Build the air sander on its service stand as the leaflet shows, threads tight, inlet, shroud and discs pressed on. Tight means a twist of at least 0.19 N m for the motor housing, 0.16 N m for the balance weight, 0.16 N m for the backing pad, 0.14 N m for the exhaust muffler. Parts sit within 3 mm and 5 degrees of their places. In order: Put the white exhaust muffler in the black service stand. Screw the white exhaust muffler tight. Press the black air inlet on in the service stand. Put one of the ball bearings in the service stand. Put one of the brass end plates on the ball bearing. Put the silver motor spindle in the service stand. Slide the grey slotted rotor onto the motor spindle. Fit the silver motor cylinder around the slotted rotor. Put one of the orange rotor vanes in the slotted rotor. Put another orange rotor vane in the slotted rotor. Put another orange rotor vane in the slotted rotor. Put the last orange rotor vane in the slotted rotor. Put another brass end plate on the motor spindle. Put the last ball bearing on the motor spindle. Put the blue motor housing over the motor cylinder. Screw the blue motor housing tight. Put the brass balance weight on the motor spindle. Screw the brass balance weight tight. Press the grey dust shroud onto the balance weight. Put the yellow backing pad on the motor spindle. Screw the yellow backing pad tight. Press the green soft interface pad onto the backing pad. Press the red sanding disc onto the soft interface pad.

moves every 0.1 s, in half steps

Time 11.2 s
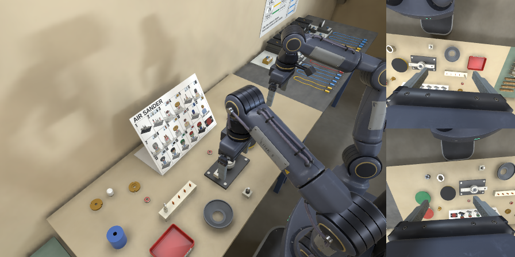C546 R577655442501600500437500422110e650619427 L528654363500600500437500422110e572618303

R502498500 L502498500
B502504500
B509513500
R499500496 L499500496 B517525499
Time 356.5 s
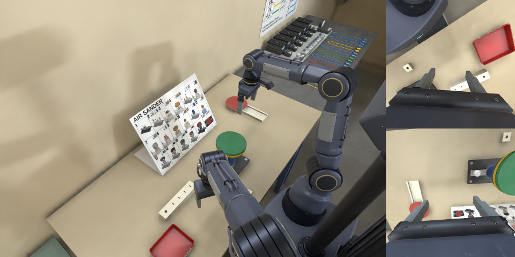C546 R558689471501600499439500421110e610618413 L513709361500600500404500472075e529618292

R527502609500502502500
R524504607
R522502604
R522500606
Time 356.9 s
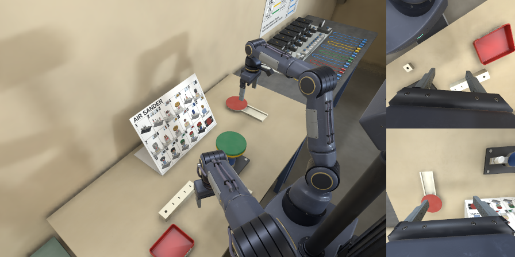C546 R563690495501600499438499421110e600625424 L513709361500600500404500472075e529618292

R522500604502502500500
R521498600
R518498598
R519514582
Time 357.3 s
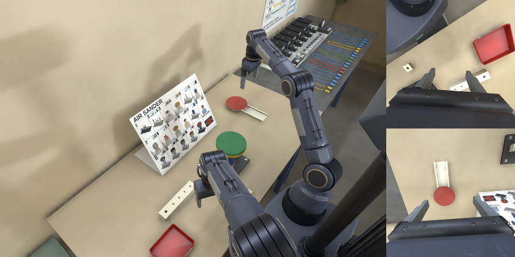C546 R567690517501600499438500422110e593640441 L513709361500600500404500472075e529618292

R519538563
R511558543
R500572529
R497580513
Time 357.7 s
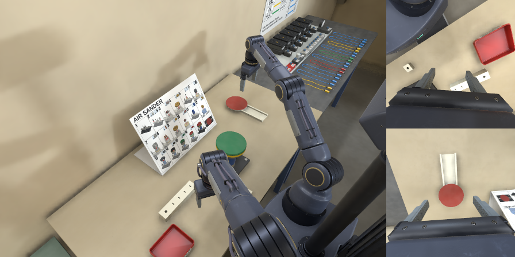C546 R569704526501600499438500422110e592652451 L513709361500600500404500472075e529618292

R496582501
R497580495
R497578496
R502576498
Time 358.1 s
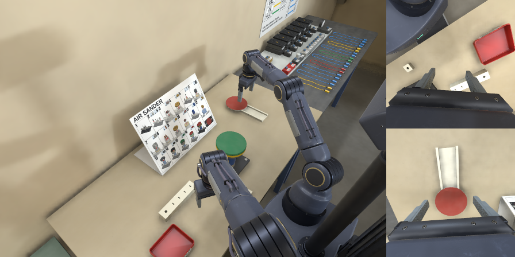C546 R568722526501600499438500422110e591652451 L513709361500600500404500472075e529618292

R504574497e489514504
R504558497e489514504
R502540498
R504522497
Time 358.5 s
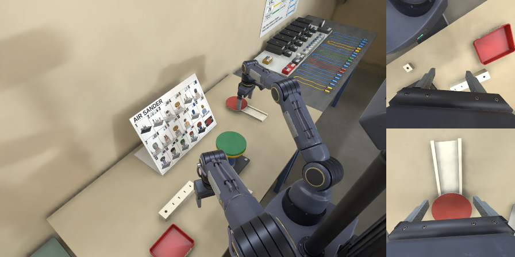C546 R569734525501600499437500422110e589655452 L513709361500600500404500472075e529618292

R502506498
hold
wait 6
R500496498
R499496496
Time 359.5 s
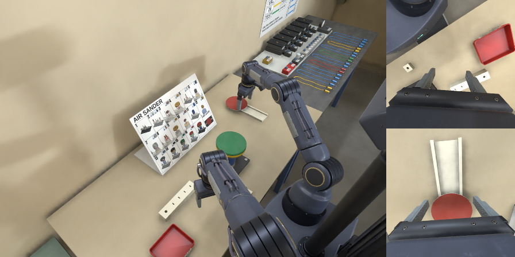C546 R569734525501600499438500422110e589655452 L513709361500600500404500472075e529618292

hold
hold
R500510500500502502500
R496522503500504502500
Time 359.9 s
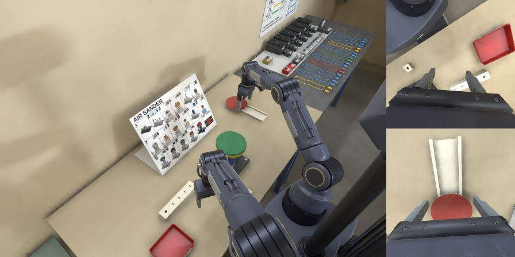C546 R568736526500600499437500423110e589655452 L513709361500600500404500472075e529618292

R496526503500504500500
R496520501
R496510501
R496500501
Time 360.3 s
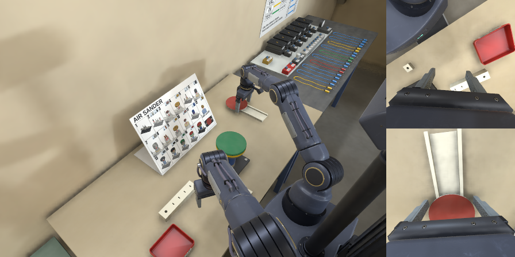C546 R567740526500600499436500423110e588658454 L513709361500600500404500472075e529618292

R496498501
R496498503
R496500503
R496498501
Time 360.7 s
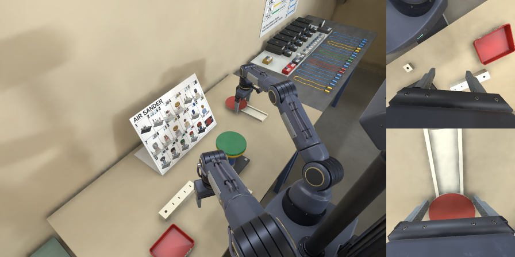C546 R566740527500600499436500423110e588660454 L513709361500600500404500472075e529618292

hold
R498498498
hold
R500498500
